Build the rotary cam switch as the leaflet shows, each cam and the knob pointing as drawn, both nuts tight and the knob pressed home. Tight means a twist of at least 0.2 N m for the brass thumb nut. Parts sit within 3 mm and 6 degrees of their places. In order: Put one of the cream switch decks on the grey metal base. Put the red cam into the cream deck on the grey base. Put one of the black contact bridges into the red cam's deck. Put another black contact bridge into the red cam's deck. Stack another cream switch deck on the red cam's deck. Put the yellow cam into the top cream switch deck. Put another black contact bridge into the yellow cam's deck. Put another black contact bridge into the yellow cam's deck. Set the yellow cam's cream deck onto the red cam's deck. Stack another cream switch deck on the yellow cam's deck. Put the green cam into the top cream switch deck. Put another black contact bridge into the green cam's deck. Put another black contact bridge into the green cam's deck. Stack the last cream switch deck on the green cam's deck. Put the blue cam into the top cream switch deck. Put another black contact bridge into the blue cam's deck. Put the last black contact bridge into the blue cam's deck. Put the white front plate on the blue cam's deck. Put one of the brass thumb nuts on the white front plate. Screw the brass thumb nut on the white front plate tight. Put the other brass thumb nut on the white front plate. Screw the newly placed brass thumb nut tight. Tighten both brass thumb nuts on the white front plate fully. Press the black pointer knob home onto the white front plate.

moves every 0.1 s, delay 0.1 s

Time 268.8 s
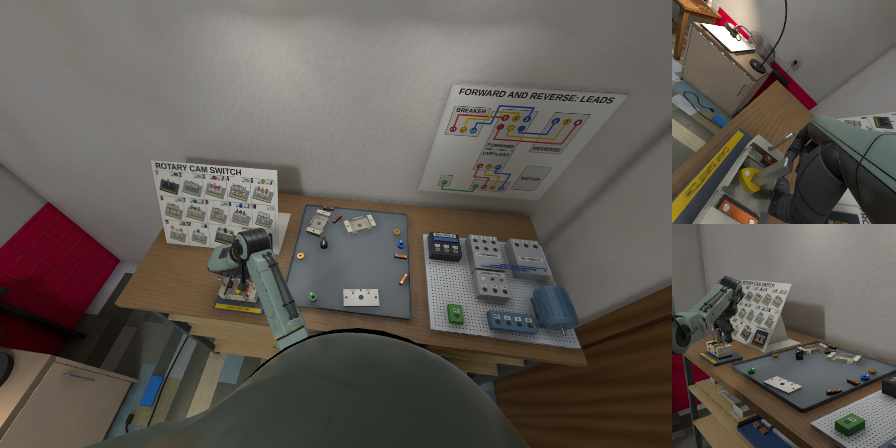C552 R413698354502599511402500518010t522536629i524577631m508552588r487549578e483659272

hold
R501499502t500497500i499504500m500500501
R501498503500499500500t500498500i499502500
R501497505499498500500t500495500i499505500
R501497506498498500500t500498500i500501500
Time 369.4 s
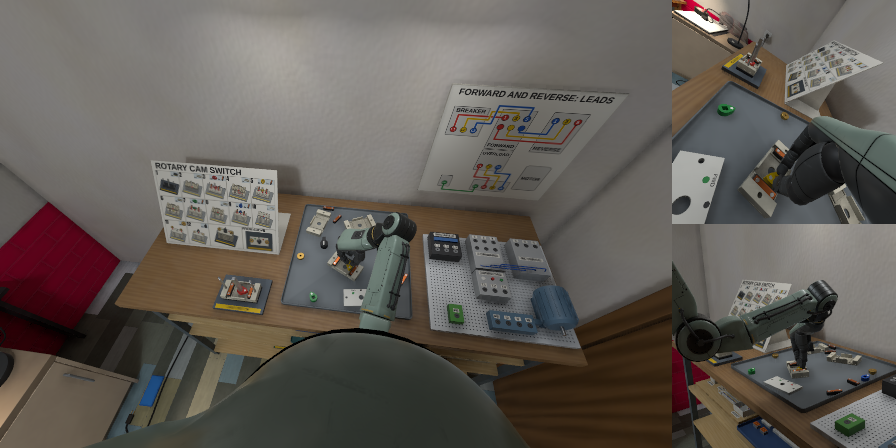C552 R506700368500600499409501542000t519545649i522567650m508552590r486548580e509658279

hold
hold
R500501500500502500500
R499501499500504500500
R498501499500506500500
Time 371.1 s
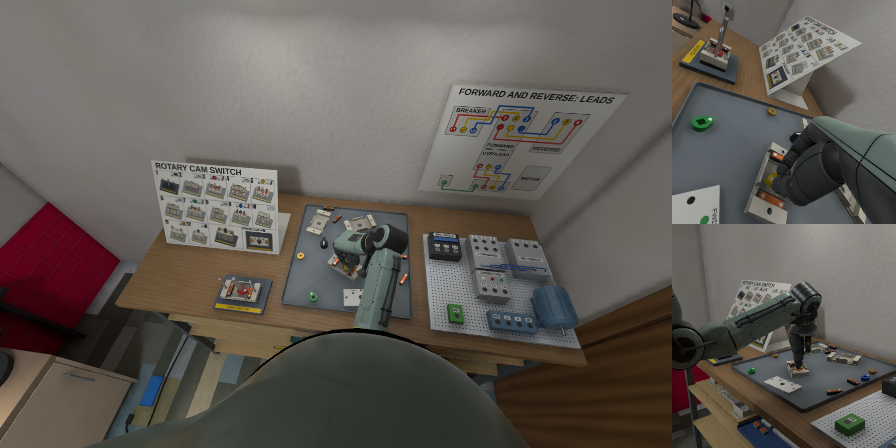C552 R504701367500600499425501567000t520545649i522567650m508552590r486548580e505661270

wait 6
Rt499499500
hold
hold
R499501500500502500500
R499501500500504500500
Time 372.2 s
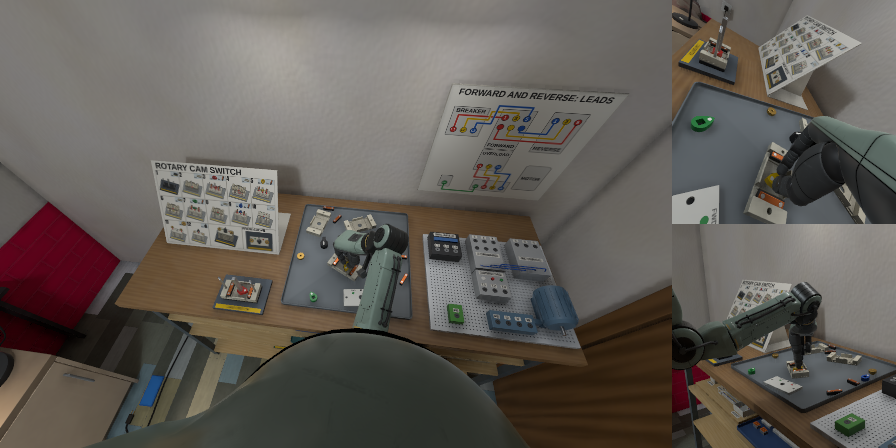C552 R504701367500600499426501567000t519545649i522568650m508552590r486548580e505661270

R498501499500505500500
R498501499500505500500
R498501499500505500500
R498501500500506500500t501500500i499500500
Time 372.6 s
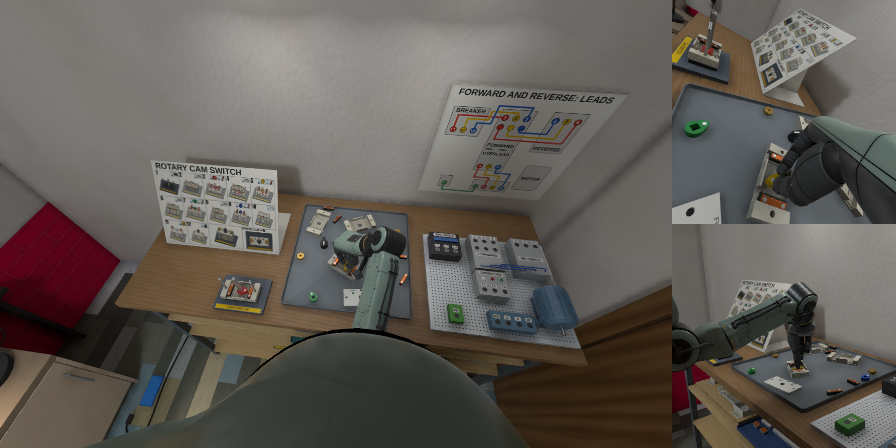C552 R503701367500600499432501573000t518545649i522568650m508552590r486548580e504662267

R498501500500506500500i500499500
R498501499500505500500
R498501499500505500500
R498501500500504500500t501501500
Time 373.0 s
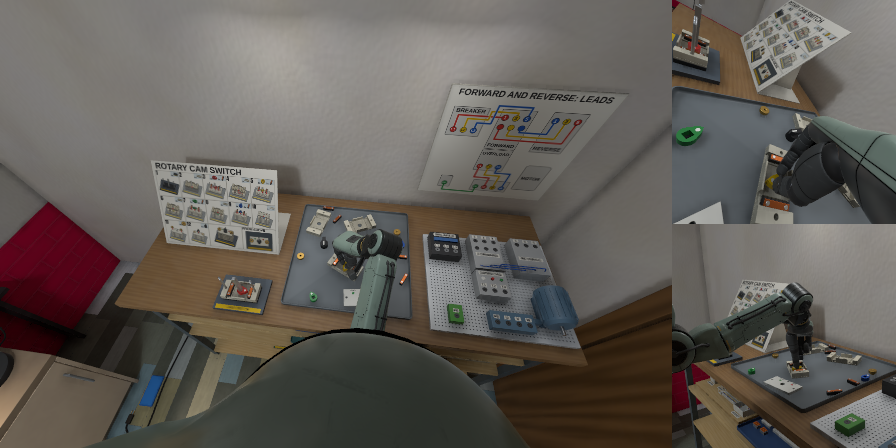C552 R503701367499600499438501578000t519545649i522567650m508552590r486548580e503662265

Ri500501500
hold
Rt502501500
hold
hold
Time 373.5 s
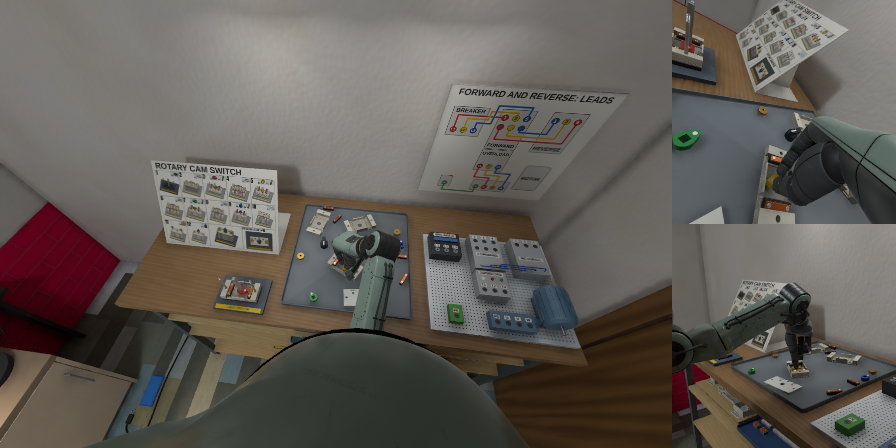C552 R502701367499600499440501580000t519545649i522567650m508552590r486548580e503662264

hold
hold
hold
R499501500500502500500
R499501500500504500500
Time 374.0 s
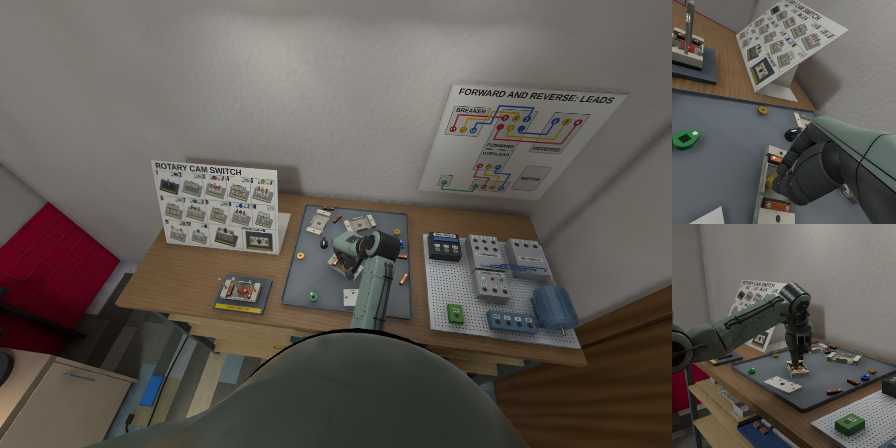C552 R502701367499600499440501580000t520545649i522568650m508552590r486548580e503662264

R499501500500505500500
R499501500500506500500t501500500
R498501500500505500500
R498501500500504500500
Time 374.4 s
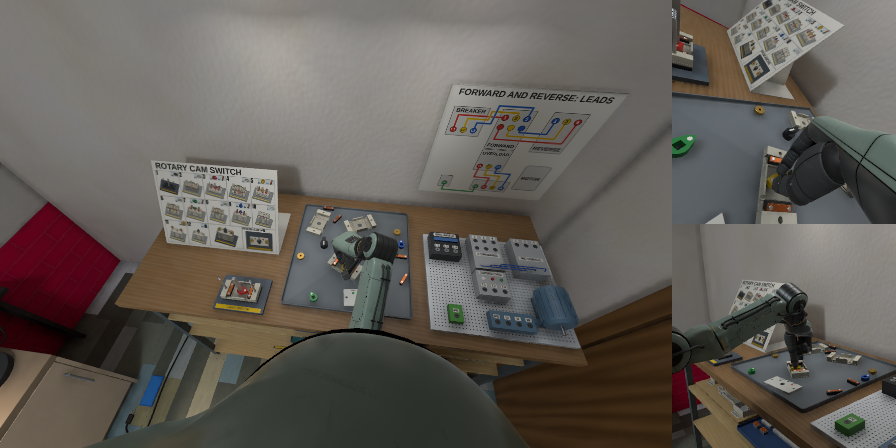C552 R502701367499600499446501584000t520545649i522568650m508552590r486548580e502663262

hold
hold
hold
R500499500t500500501
R500496500
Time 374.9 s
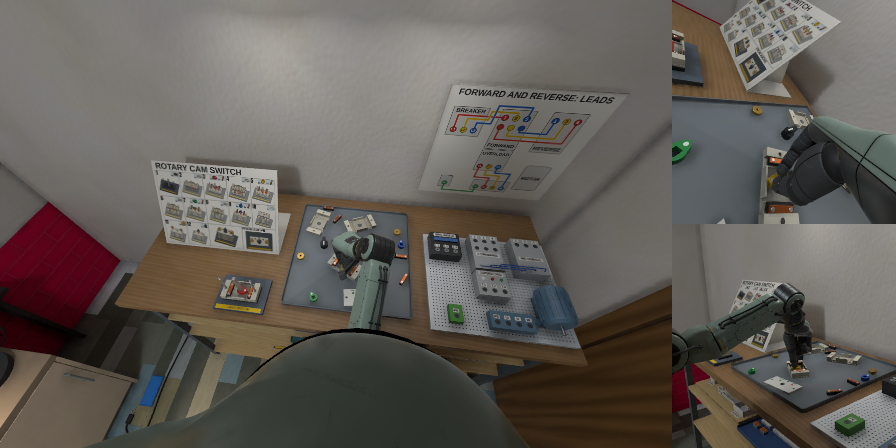C552 R501701367499600499449501586000t520545649i522568650m508552590r486548580e502663261

R500494501i499500500
R500494501501501500500t500499499i500501500
R500496500501504500500t500497499i500503500
R500498500500506500500t500499499i500501500
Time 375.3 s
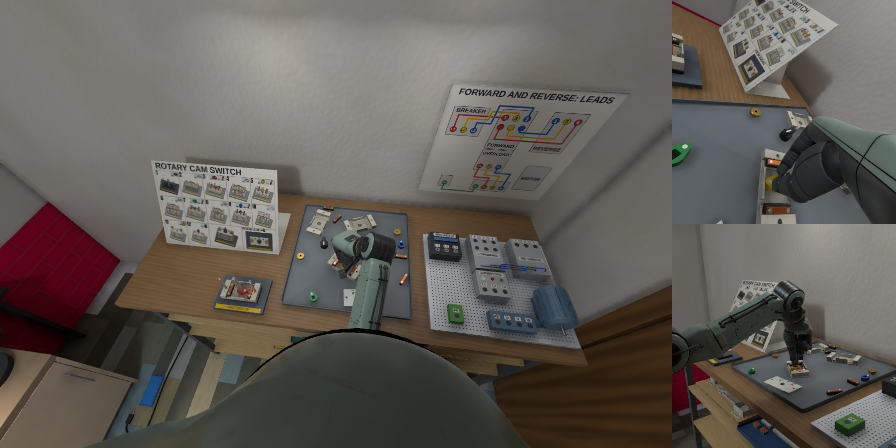C552 R501699367499600499449500586000t520545649i522568650m508552590r486548580e502663261

R500499500500508500500t500497500i500503500
R500499500500511500500
R500498500500514500500t500494500i499505500
R500497500500515500500t500498500i500501500
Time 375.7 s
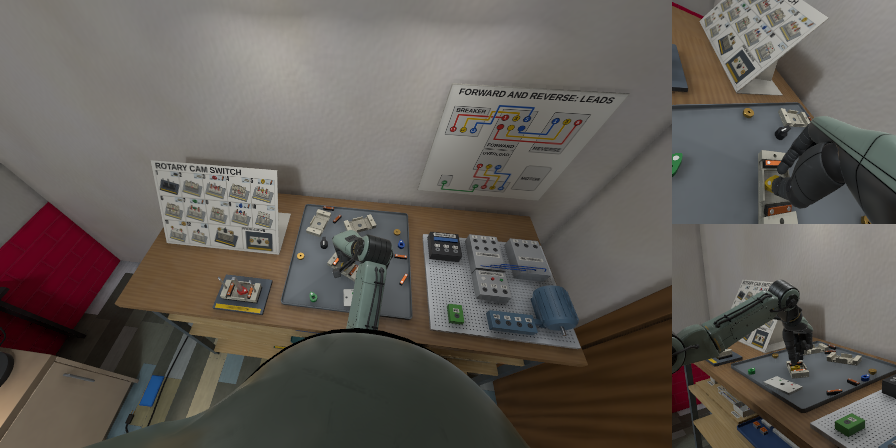C552 R502698367499600499463500593001t520542649i522571650m508552590r486548580e500663258

R500498500500516500500t500496500i499504500
R500498501500517500500t500499500i500501500
R500498501500517500500t500495500i499505500
R500497501501517500500t500499500i500501500
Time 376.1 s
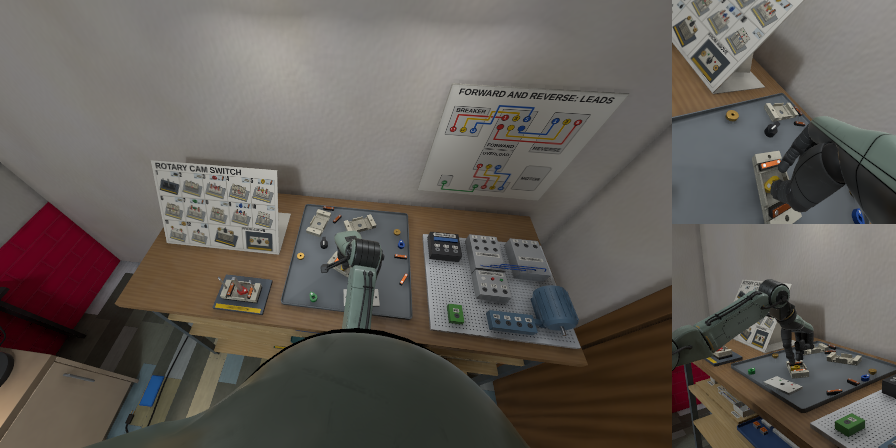C552 R502697367499600499485501599006t519538649i521574650m508552590r486548580e499664256

R500498500501517499500t500496500i499504500
R500499500500516499500t500499500i500501500
R500499500500516500500t500495500i499505500
R500499500500517500500t500499500i500501500
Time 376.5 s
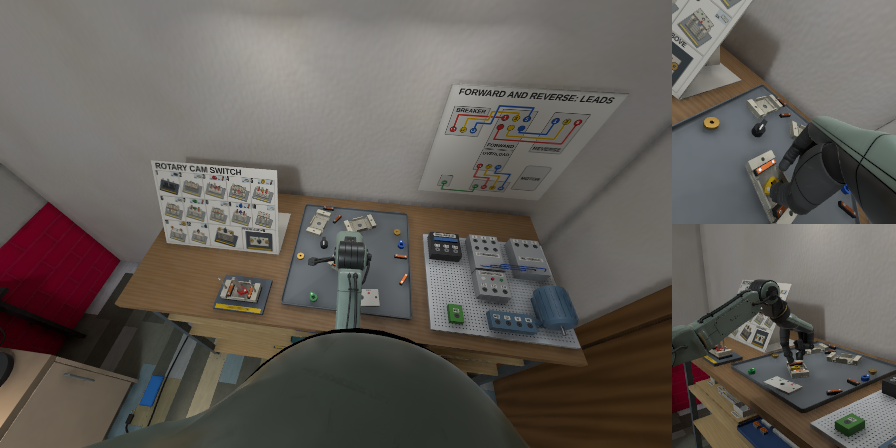C552 R502696367499600500511500599011t519535649i521577650m508552590r486548580e498664254

R500500500500517500500t500496500i499504500
R500500501500516500500t500499500i500501500
R500500501500515500500t500496500i499505500
R500499500500514500500t500499500i500501500
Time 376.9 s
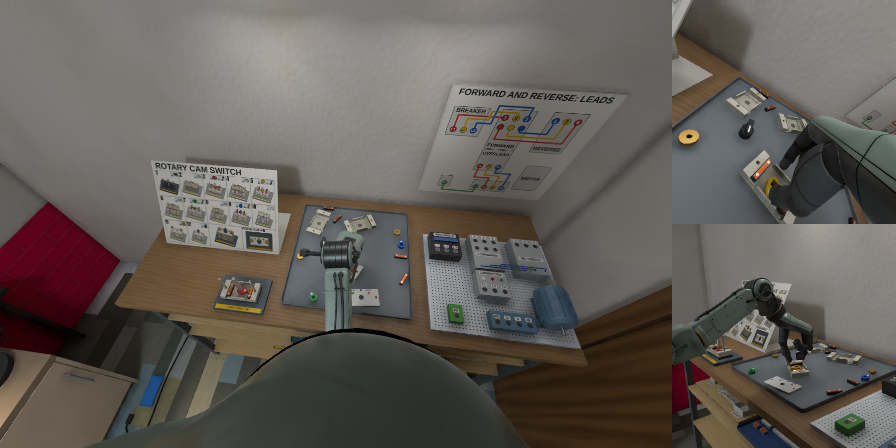C552 R502696367498600501536500593016t519532649i520580650m508552590r486548580e497664254

R500499500500512499500t500496500i499504500
R500500500500510499500t501499500i500501500
R500500501500507500500t500496500i499504500
R500500500499504500500t500493500i499507500
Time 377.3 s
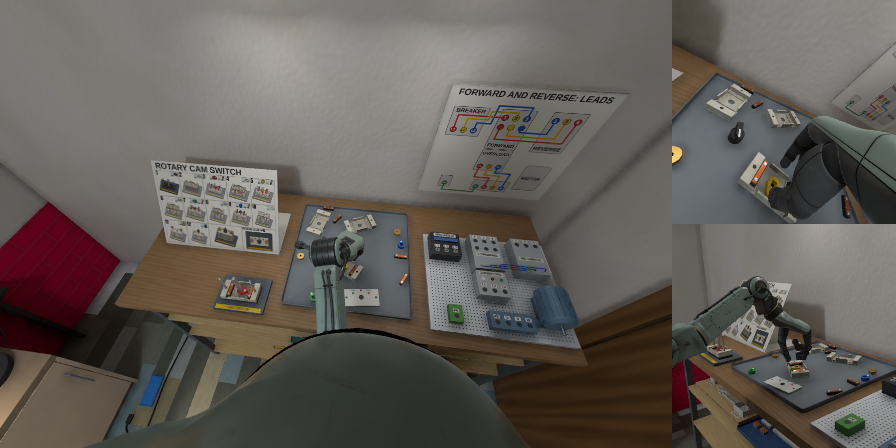C552 R502696367499600502554499584020t519529649i520583650m508552590r486548580e496664256

R500500500t500490500i500510500
R500500500500500500500t500489500i500511500
Rt500489500i500511500
Rt500488500i500511500
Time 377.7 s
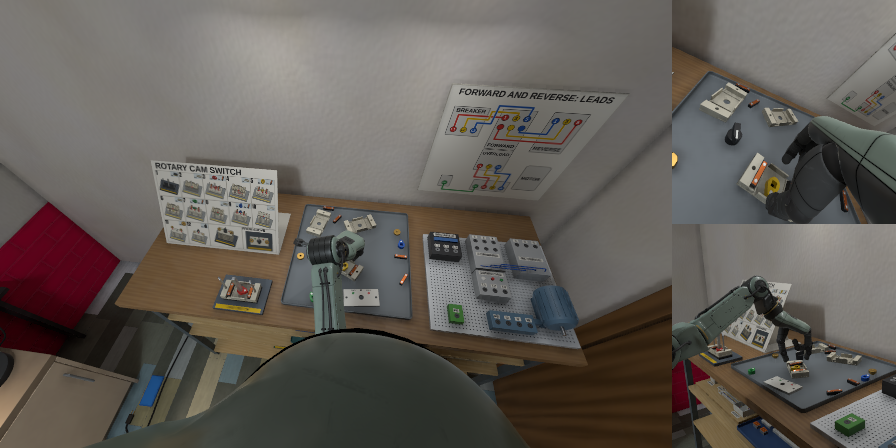C552 R502696367499600501556500583036t519518649i520595650m508552590r486548580e496663257

Rt500488500i500511500
Rt500490500i500509500
Rt500492500i501508500m500500505r500500501
Rt500491500i503510500m499504524r500498515
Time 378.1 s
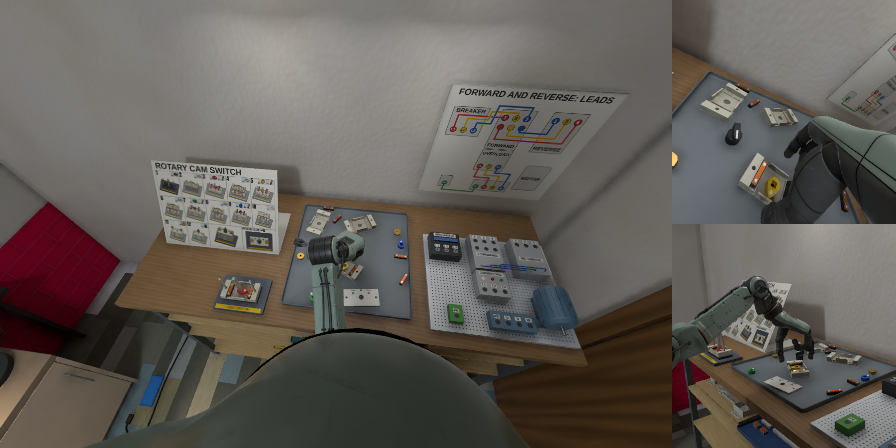C552 R502696367499600501556500583055t519506649i520607650m508552590r486548580e496663257

Rt500487499i506513499m497529549r499510543
Rt500487499i506513499m497556551r497553562
Rt500490499i505508499m498567534r498574549
Ri502504499r499565521
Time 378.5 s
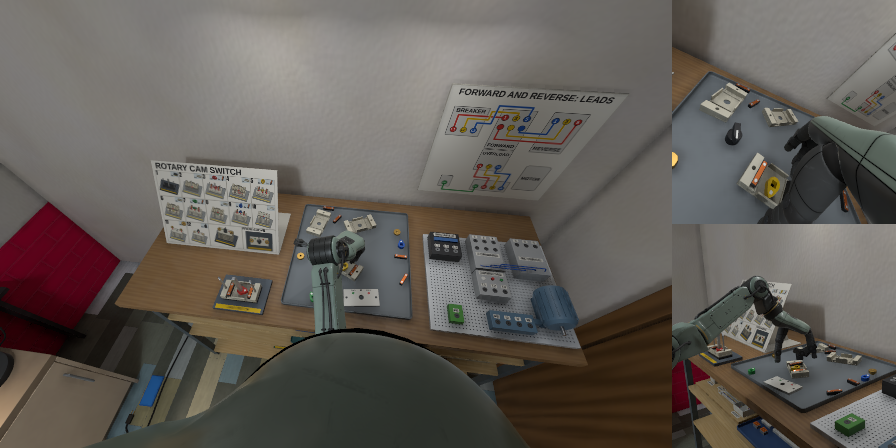C552 R502696367499600501556500583099t519490648i526623649m505591645r485575638e496663257

Ri501501500m501523501
Rr500512498
Rt500502500i500496501m500499499r500501499
R500502500t500505501i500495501m500496500r500497499
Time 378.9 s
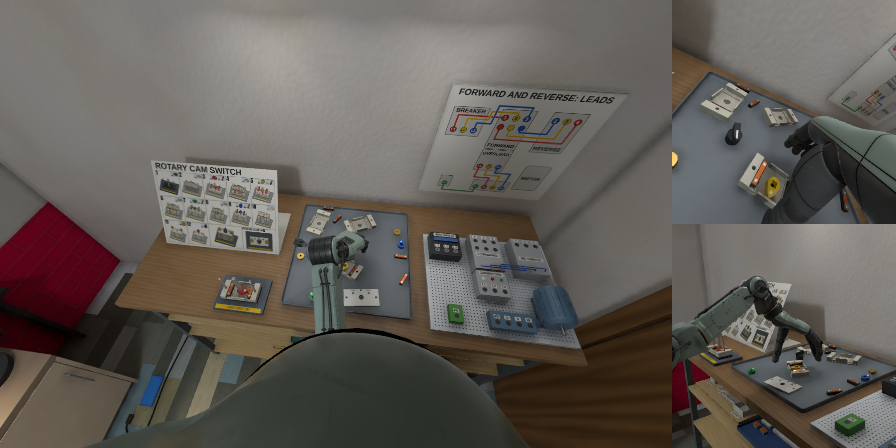C552 R502696367499600501556500583115t519487647i527626649m505625650r484624646e496663257

R500504500t500508502i500496501m500499500r500494500
R500506500t500504501i500499500m500498500r499500500
R500507500t500506500i500496500m500495500r500498500
R500508500i500493500m500492500r500495500
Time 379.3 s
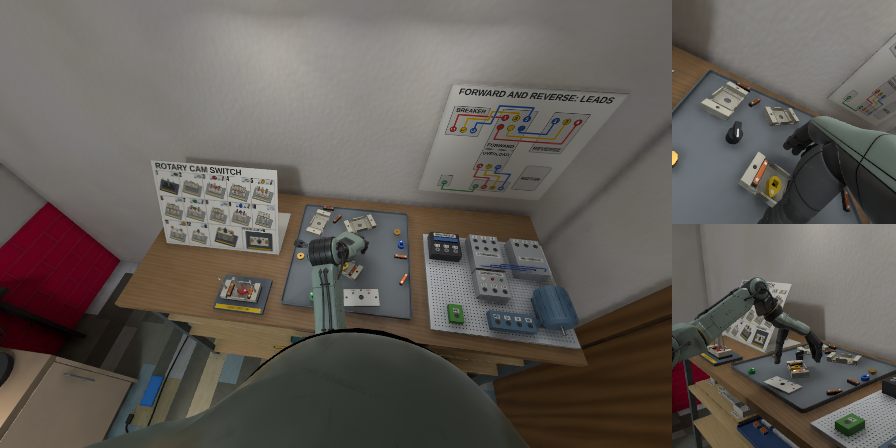C552 R502698367499600501556500583108t519494649i527620650m505622650r484621646e496664256

R500508500t500505500i500491500m500490500r500492500
R500508500t500505500i500490500m500489500r500491500
R500508500499501500500t500507500i500496500m500495500r500491500
R500506500t500509500i500496500m500495500r500490500
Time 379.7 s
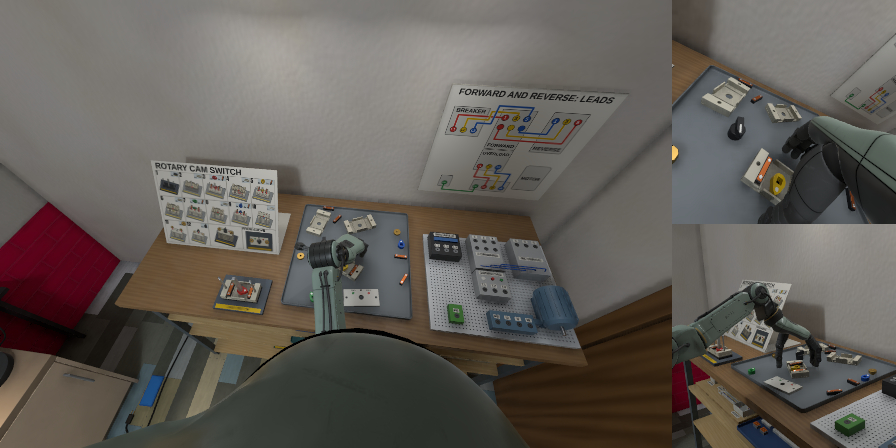C552 R502701367499600501556500583093t519499649i527610650m505611650r484613646e496664256

R500504501t500505500i500496500m500495500r500495500
R500503500t500505500r500495500
R500502500t500504500i500496500m500495500r500496500
Rt500504500i500496500m500495500r500496500
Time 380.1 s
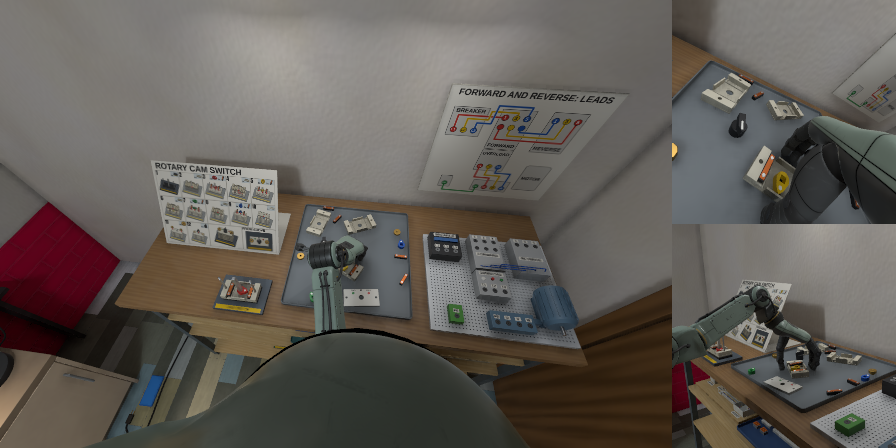C552 R503703367499600500557501582078t519508649i527605650m505604650r484604645e496664256

Rt500504500i500496500
R500500500i500499500m500499500r500497500
Rt500508500i500496500m500498500r500496500
Rt500502500i500498500m500497500r500497500
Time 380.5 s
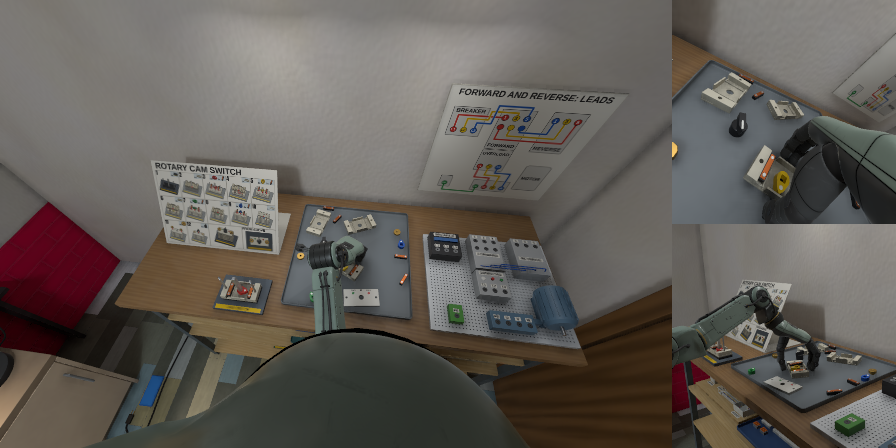C552 R503704367499600500557501582070t519512649i527601650m505600650r484600645e496664256

Ri501500500m500499500
Rt500505500i500497500m500497500
Rt500501500i500499500m500499500
Rt500503500i500498500
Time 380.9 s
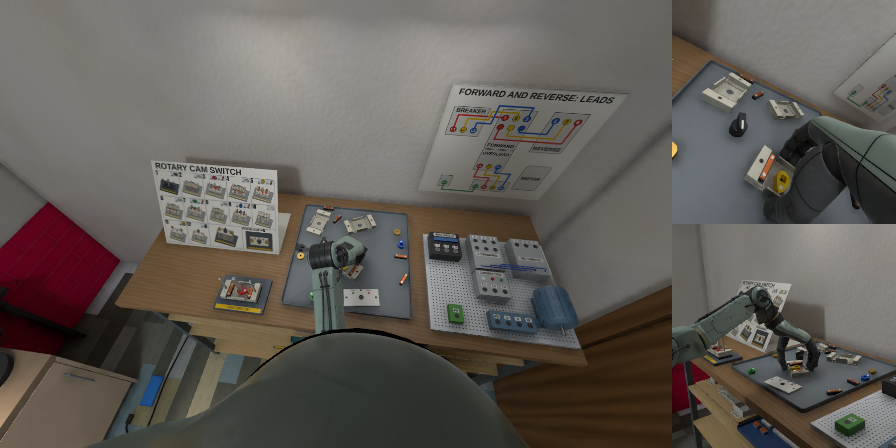C552 R503704367499600500557501582062t519517649i527598650m506597650r484598646e496664256

Rt500498500i500499500
Rt500501500m500498500r500498500
Rt500499500m499500500r500497500
Rt500505500i500497500m500499500
Rt500501500i500499500m500499500
Rt500502500i500499500
Rt500507499i500496499m500497499
Rt500501500i500497500m500497500r500498500
Rt500499500i500495500m500495500r500495500
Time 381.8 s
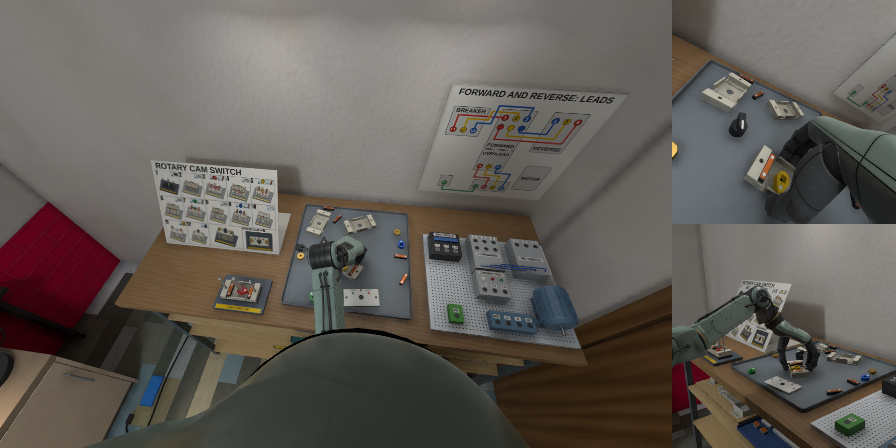C552 R503704367499600500557501582054t519521648i527594650m505594649r484594646e496664256

Rt500502500i500499500m500500501r500495500
Rt501509499i500496500m500500499
Rt501516498i500494499m500499499
Rt501516498i500493499m500497499
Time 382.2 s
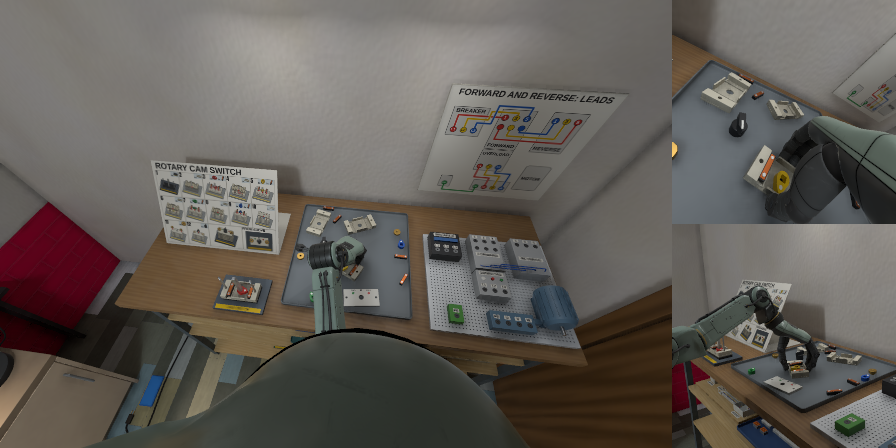C552 R503704367499600500557501582053t520521649i527593650m505594650r484590646e496664256

Rt501515498i500491499m500495500r500499500
Ri500490499r500498500
Rm500494499
hold
hold
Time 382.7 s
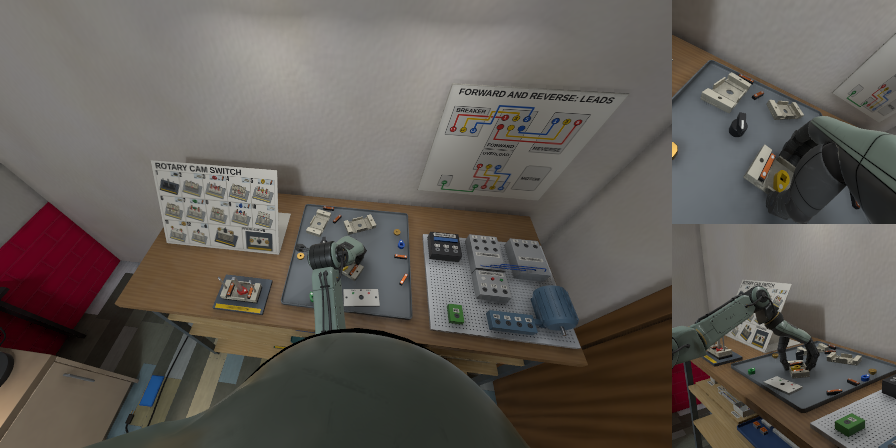C552 R503704367499600500557500582051t520523649i528593650m505593650r484588646e496664256

R500495500
R500489500
R499485499
R496483498
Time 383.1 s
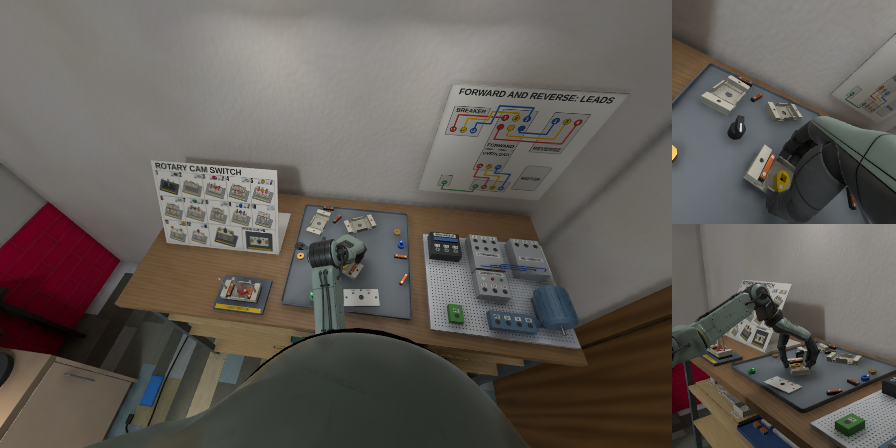C552 R503701367499600500557500582051t520523649i528593650m505593650r484588646e496664256

R490483497500498501500
R483484495500496501500
R475485492500494500500
R468484490500493500500
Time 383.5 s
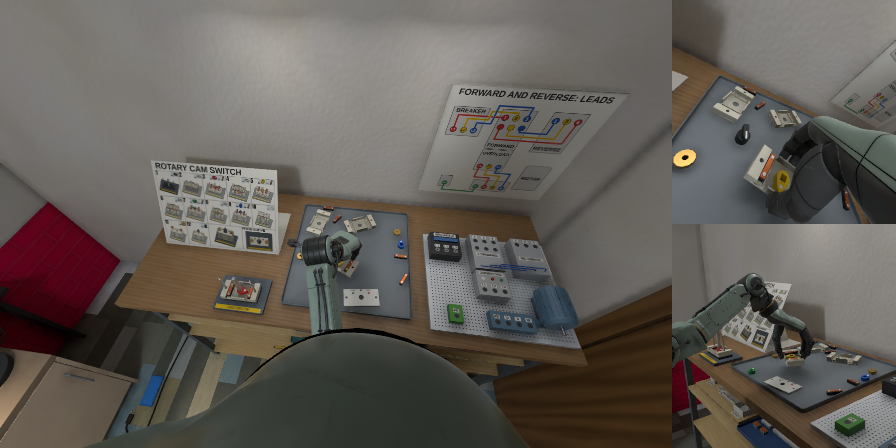C552 R497693365498600500553500585051t520523649i528593650m505593650r484588646e496664256

R464483489500492500500
R462482489499492500500
R461481488499492500500
R460480488500492501500
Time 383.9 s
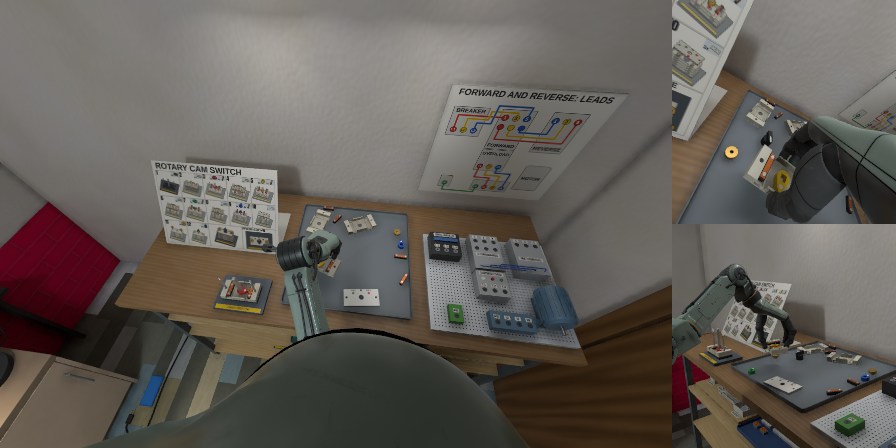C552 R481686361499600500543500590051t520523649i528593650m505593650r484588646e494664256

R461481488500492501500
R461481488499491501500
R460481488499491501500
R461481488499492500500
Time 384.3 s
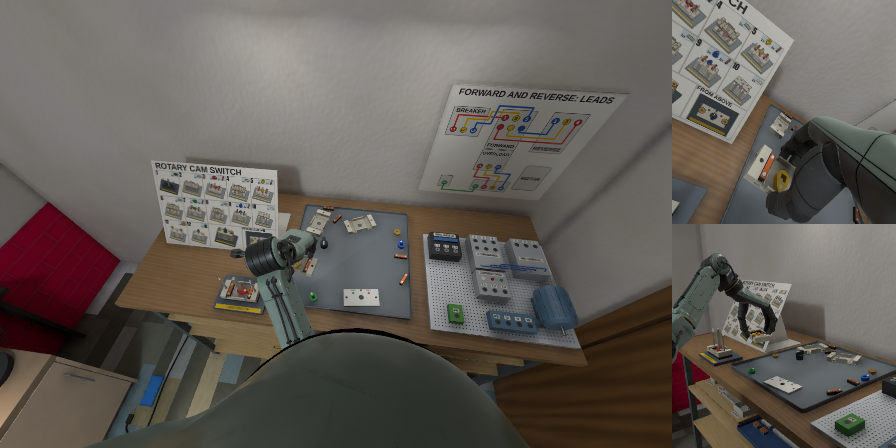C552 R463677355499600500531500595051t520523649i528593650m505593650r484588646e491663257

R464483489499492500500
R468486490499493501500
R471492491500495501500
R473496492500497501500
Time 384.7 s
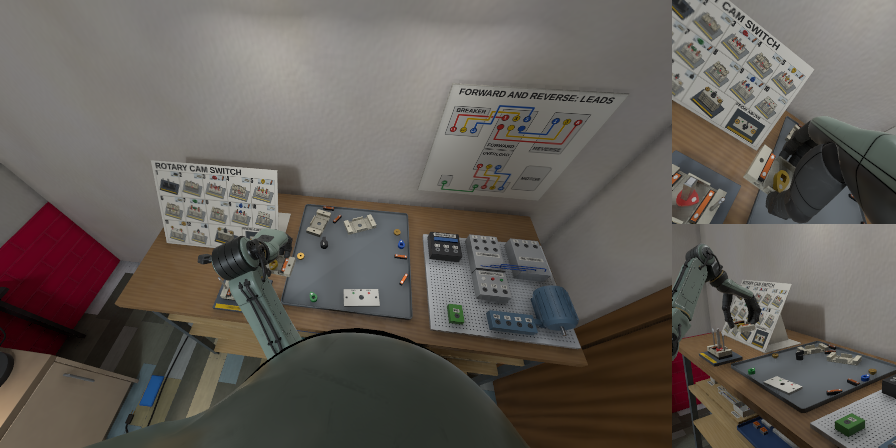C552 R448671350499600500521500598051t520523649i528593650m505593650r484588646e486662261

R474499492499498501500
R474501492499498500500
R474502492500498500500
R474501492500498501500
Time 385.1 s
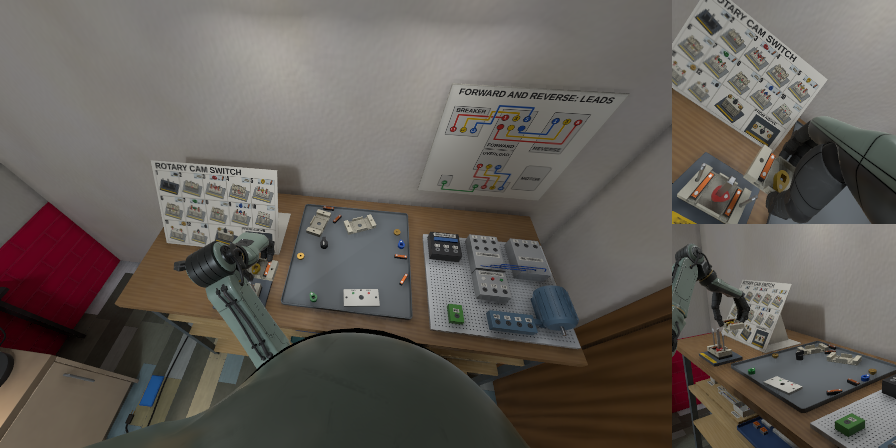C552 R436671347499600500517501599051t520523649i528593650m505593650r484588646e482661262

R474500492500498501500
R476501492500498500500
R481501494500498500500
R486502496
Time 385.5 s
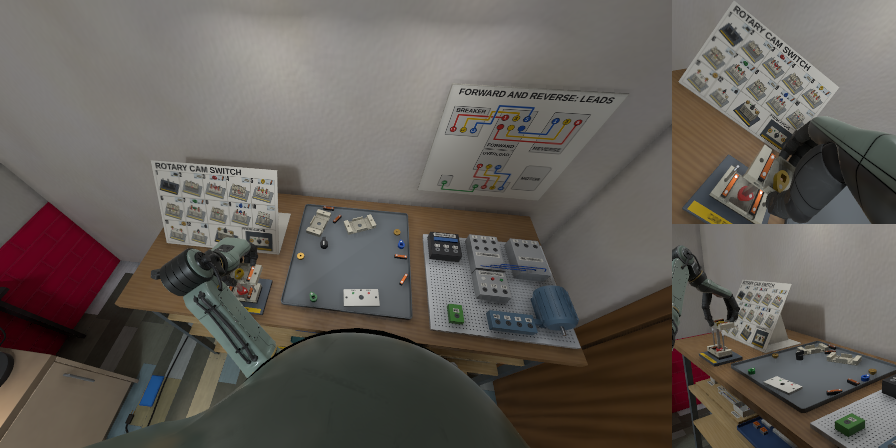C552 R425672343499600500514500599051t520523649i528593650m505593650r484588646e478661263

R490503497
R493504498
R494504498
R495504498
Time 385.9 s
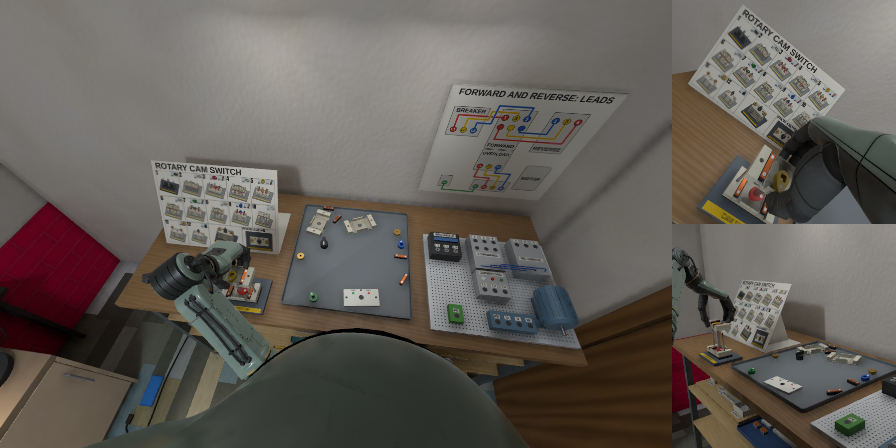C552 R420673342499600500514500599051t520523649i528593650m505593650r484588646e476660263

hold
R500501500
hold
Rt501515497m500496499
hold
